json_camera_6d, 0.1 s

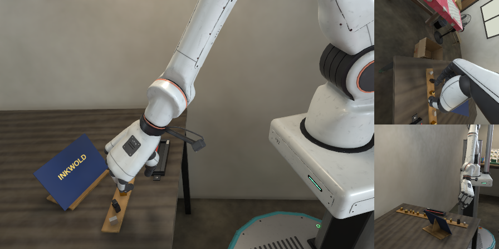R -133 151 745, -5 50 86, -75 55 -36, 22, tips 21 36 176, 22 97 178, 9 62 106, -14 57 94, -30 55 85. Camera 663, -5 -83 -56
{"arm": {"position": [-0.133, 0.151, 0.745], "rotation": [0.657, 0.668, -0.350, -0.753, 0.551, -0.361], "gripper": 0.022, "thumb": [0.021, 0.036, 0.176], "index": [0.022, 0.097, 0.178], "middle": [0.009, 0.062, 0.106], "ring": [-0.014, 0.057, 0.094], "little": [-0.030, 0.055, 0.085]}}

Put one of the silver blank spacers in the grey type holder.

{"arm": {"position": [-0.174, 0.178, 0.718], "rotation": [0.547, 0.752, -0.369, -0.827, 0.417, -0.377], "gripper": 0.022, "thumb": [0.022, 0.036, 0.176], "index": [0.022, 0.097, 0.178], "middle": [0.009, 0.062, 0.106], "ring": [-0.014, 0.057, 0.094], "little": [-0.029, 0.055, 0.084]}}
